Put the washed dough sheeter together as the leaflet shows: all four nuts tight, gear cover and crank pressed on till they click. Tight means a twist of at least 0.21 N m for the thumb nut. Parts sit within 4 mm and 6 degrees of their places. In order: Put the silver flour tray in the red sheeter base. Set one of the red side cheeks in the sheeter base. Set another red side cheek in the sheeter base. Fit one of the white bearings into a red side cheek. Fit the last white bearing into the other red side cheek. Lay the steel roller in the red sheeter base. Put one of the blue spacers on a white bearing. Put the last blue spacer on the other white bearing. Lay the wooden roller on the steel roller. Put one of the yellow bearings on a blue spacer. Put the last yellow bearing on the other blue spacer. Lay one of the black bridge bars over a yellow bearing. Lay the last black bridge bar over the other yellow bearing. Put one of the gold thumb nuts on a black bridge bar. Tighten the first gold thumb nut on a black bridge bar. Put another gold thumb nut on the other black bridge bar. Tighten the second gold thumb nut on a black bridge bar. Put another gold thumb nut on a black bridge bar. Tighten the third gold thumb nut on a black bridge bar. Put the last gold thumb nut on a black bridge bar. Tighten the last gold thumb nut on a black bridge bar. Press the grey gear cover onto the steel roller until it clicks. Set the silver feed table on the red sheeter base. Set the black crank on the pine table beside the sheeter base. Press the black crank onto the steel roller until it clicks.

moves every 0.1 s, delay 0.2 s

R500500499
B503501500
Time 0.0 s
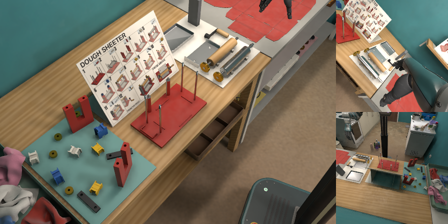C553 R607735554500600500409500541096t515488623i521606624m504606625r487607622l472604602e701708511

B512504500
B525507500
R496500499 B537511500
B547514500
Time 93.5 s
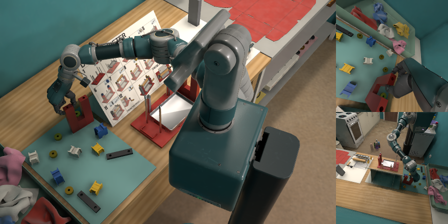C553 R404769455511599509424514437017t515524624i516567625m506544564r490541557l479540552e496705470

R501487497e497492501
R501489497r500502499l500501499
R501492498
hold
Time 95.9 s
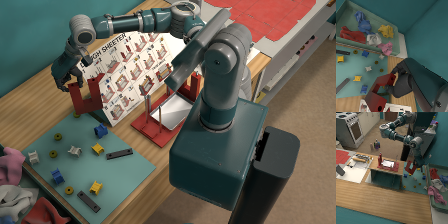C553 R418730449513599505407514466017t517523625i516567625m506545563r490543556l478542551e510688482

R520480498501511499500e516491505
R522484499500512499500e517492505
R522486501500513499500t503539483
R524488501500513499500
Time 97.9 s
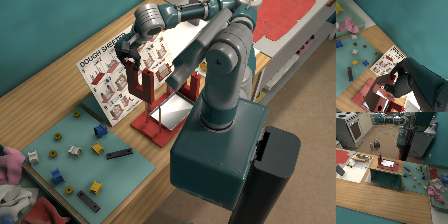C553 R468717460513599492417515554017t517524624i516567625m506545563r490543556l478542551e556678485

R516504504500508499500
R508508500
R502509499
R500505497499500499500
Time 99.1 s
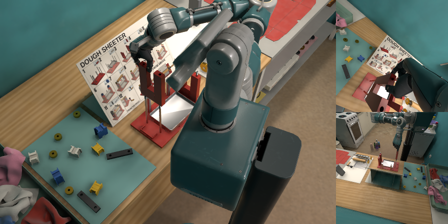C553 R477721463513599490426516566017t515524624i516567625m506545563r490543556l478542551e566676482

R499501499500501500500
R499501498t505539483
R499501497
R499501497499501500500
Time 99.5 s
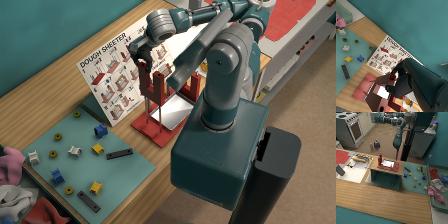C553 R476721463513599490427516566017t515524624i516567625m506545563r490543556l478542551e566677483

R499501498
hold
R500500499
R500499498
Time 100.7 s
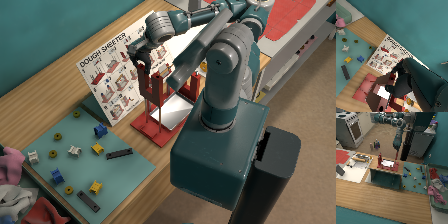C553 R475723463512599489427516567017t515524624i516567625m506545563r490543556l478542551e565677483

R502497500
hold
R501498500
hold
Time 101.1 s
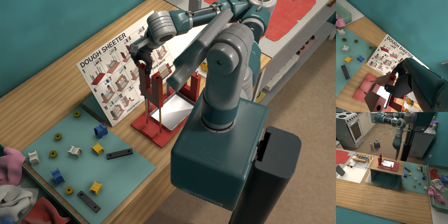C553 R476723463512599489428516567017t518524625i515567625m506545563r490543556l478542551e566677482

hold
R500497498t502539483
hold
R500497498500500500500
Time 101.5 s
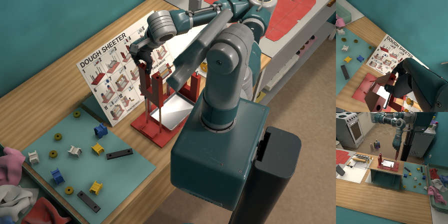C553 R476723464512599489428516567017t518524625i515567625m506545563r490543556l478542551e567677482

hold
hold
R502499498500496500500
R502499498500493500500
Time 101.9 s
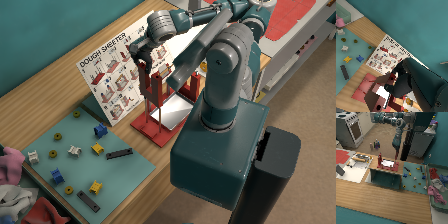C553 R476723463512599490427515567017t517524624i515567625m506545563r490543556l478542551e567677482

R502498498500494500500t501539483i507464483
hold
hold
R500498498
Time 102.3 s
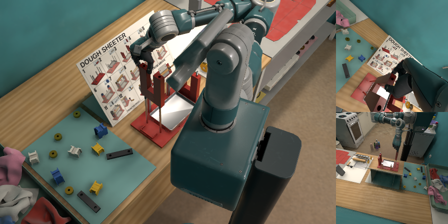C553 R477723463512599491423515562017t516524624i515567625m506545563r490543556l478542551e569676482

hold
hold
R501498498500500499500
hold
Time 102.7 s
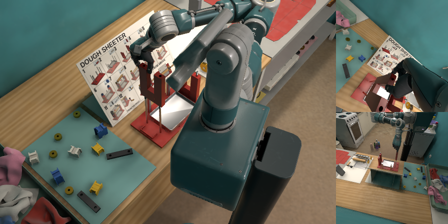C553 R477723463512599491423515562017t515524624i515567625m506545563r490543556l478542551e569676481

hold
hold
hold
hold
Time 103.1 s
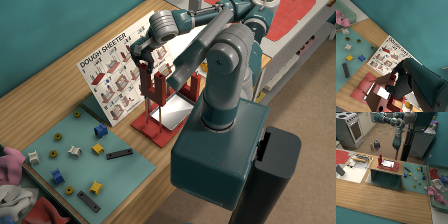C553 R477723463512599491423515562017t515524624i515567625m506545563r490543556l478542551e568676482

hold
hold
hold
hold
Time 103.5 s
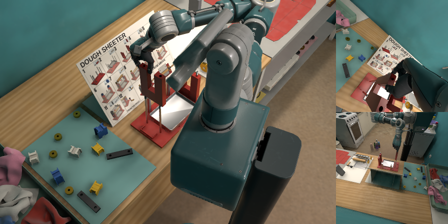C553 R477723463512599491423515562017t515524624i515567625m506545563r490543556l478542551e568676482

hold
hold
hold
hold
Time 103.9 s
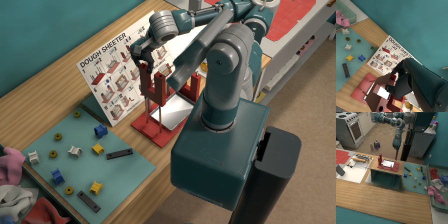C553 R477723463512599491423515562017t515524624i515567625m506545563r490543556l478542551e568676482

hold
hold
hold
hold
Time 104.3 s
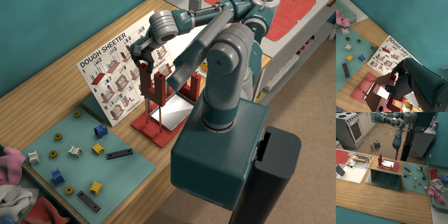C553 R477723463512599491423515562017t515524624i515567625m506545563r490543556l478542551e568676482

hold
R500497498499501499500
hold
R499497498
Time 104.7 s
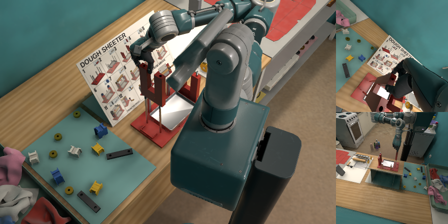C553 R477723463512599491423515562017t515524624i515567625m506545563r490543556l478542551e568676482

R499498498500501499500
hold
R499498498500502499500
hold
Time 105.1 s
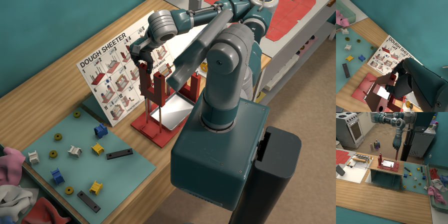C553 R476723463513599491424516563017t515524624i515567625m506545563r490543556l478542551e567676482

hold
hold
R500497498499501500500
hold
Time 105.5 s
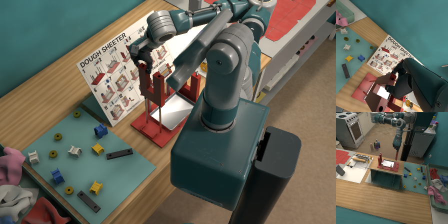C553 R476723463513599491425516564017t515524624i515567625m506545563r490543556l478542551e566677482

hold
hold
hold
hold
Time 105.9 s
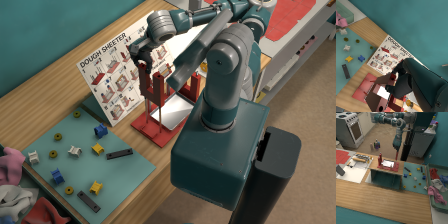C553 R476723463512599490426516565017t515524624i515567625m506545563r490543556l478542551e566677482

R501498499
hold
Ri506465484
hold
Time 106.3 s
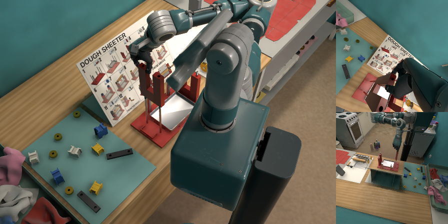C553 R476723463512599490425516565017t515524624i515567625m506545563r490543556l478542551e566677482

hold
R500498498
R501500498
R501501497
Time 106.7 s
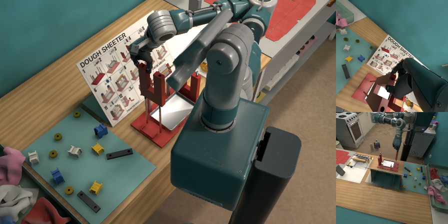C553 R476723463512599490425516565017t514524624i516567625m506545563r490543556l478542551e567677482

R501501497
R501500498
R501501498
R501502498t506539483
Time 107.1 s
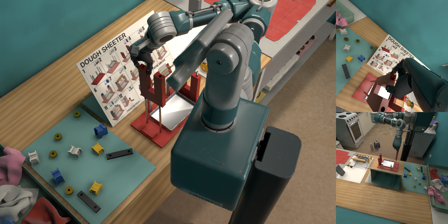C553 R476724463512599490425516565017t513524624i516567625m506545563r490543556l478542551e567677482

R500497498
R501497498
hold
hold
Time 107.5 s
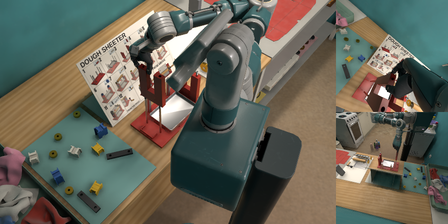C553 R476724463513599490426516565017t514524624i516567625m506545563r490543556l478542551e567677482

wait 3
R499497499
R499497499500501499500t507539483
R498497499499501499500
R498498499499501499500
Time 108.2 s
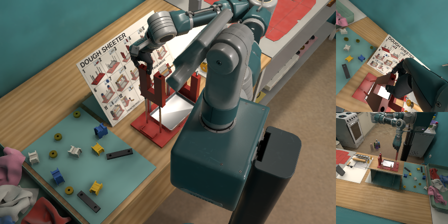C553 R476724463513599490426516565017t514524624i516567625m506545563r490543556l478542551e567677482

R498498499499501498500
R499499499
R499499499499501499500
R499499500499501499500
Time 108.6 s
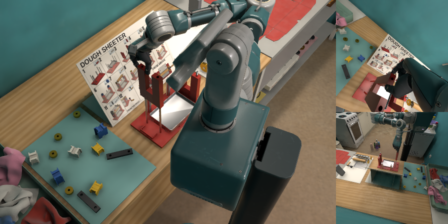C553 R475724463514598489427518566017t516524624i516567625m506545563r490543556l478542551e565677483

R499499500
R499499500499501498500
R499500500
R499500500498501499500
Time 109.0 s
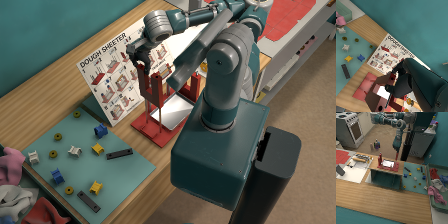C553 R475724464515598488428519566017t517524624i516567625m506545563r490543556l478542551e564677483

hold
R501499499499500499500
hold
hold
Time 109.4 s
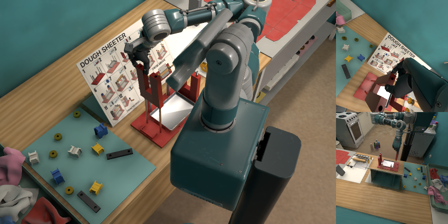C553 R474725464516598486429521567017t517524624i516567625m506545563r490543556l478542551e563678483

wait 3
R500498498
hold
hold
R500498499500499499500
R500497499500498499500
hold
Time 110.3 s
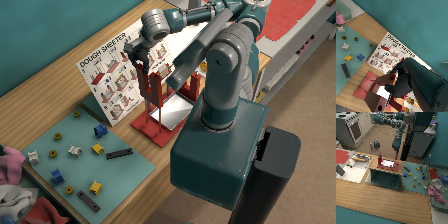C553 R474725464516598486429521567017t517524624i516567625m506545563r490543556l478542551e563678483

R501496499499499500500
R501496498499499500500
R501497498500499500500
hold
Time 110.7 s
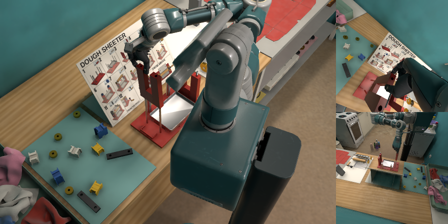C553 R474725465517598486427522565017t517524624i516567625m506545563r490543556l478542551e563678483

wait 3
R500497498499499500500
hold
R501498497500499500500
R502498496501499500500
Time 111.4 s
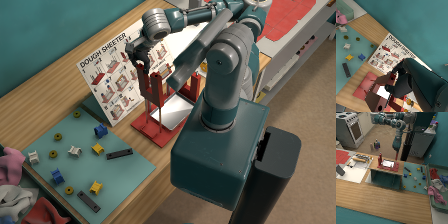C553 R475725465517598487427521565017t517524624i516567625m506545563r490543556l478542551e563678483

R502499496501499500500
R502498496501499501500
R502499496t503539483
R503499497501500501500
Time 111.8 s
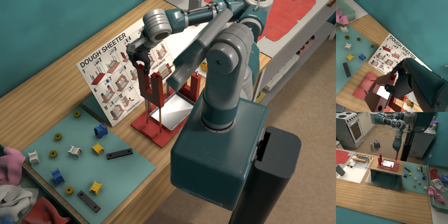C553 R475725464516598488425520563017t517524624i516567625m506545563r490543556l478542551e564677483

R503499497
R503499497501500501500
R502500497
R501501498
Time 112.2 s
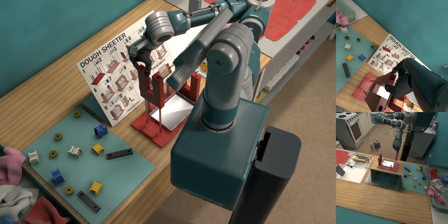C553 R476725463514598489425518563017t516524624i516567625m506545563r490543556l478542551e566677483

R501502499
R501502499499500500500
R501501499
R501500498
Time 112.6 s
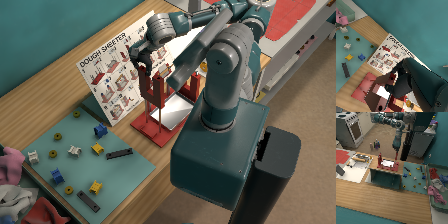C553 R476726463513599490424517563017t516524624i516567625m506545563r490543556l478542551e566677482

R500500498500500500500
R500501498
R501501499
R502501499
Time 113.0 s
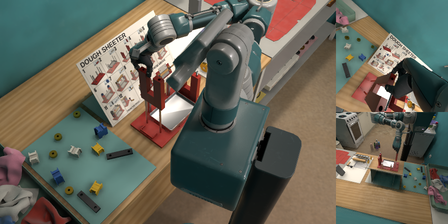C553 R476727463513599490424517563017t516524624i516567625m506545563r490543556l478542551e567677482

R501500498
R501500498
hold
R500498498
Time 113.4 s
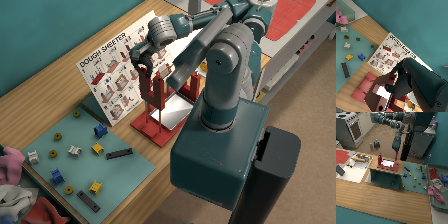C553 R476729463513599490424516563017t516524624i516567625m506545563r490543556l478542551e568677482

hold
hold
R501498498
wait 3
R501499498500501500500
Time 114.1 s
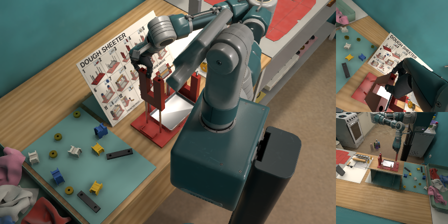C553 R476729463513599490424516563017t516524624i516567625m506545563r490543556l478542551e567677482

R502502498500501501500
R502504498500501501500
R503506498500501500500
R501504498
R500504498
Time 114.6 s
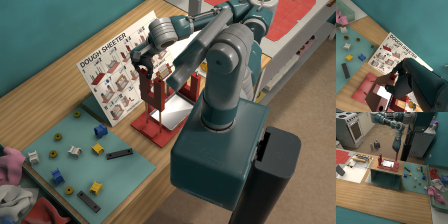C553 R477730463511599490425515564017t516524624i516567625m506545563r490543556l478542551e568677482

R500503498500500500500
R501503498
R501504498
R500504499
